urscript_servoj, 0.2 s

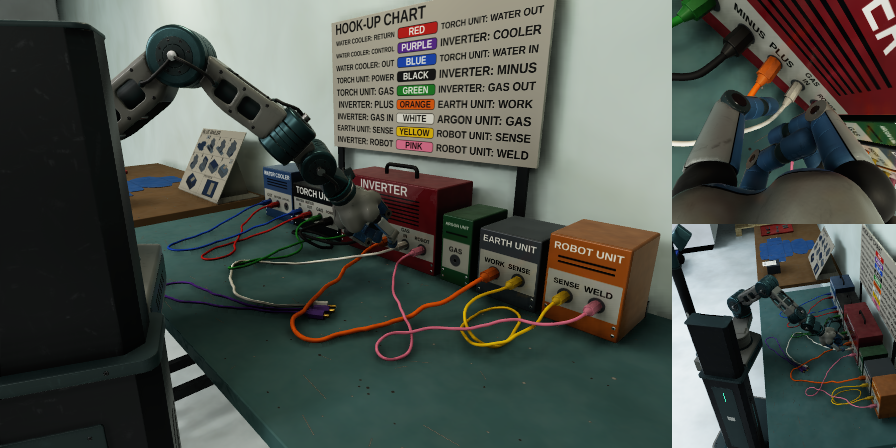R joints -10 117 48 90 -24 5 63, 186 -560 83, 22 -64 -74, -94 -34 1, 26, tips 0 -23 157, -12 0 129, 0 22 157, 23 0 97. Torso joints 598. Base. Camera -663 -192 391, 92 -28 -28, -30 -95 -2
servoj([-0.1757, 2.0375, 0.8291, 1.5788, -0.4111, 0.0873, 1.0995])
rq_move(214)
set_thumb([0.000, -0.023, 0.157])
set_index([-0.012, 0.000, 0.129])
set_middle([0.000, 0.022, 0.157])
set_ring([0.023, 0.000, 0.097])
set_torso([0.598])
set_base([0.000, 0.000, 0.0000])

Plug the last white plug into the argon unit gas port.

servoj([-0.2947, 2.0841, 0.6654, 1.7595, -0.2640, 0.0504, 1.2516])
set_thumb([0.000, -0.022, 0.157])
set_index([-0.013, 0.000, 0.128])
set_middle([0.000, 0.023, 0.157])
set_ring([0.024, 0.000, 0.099])
set_base([0.000, 0.000, 0.0001])
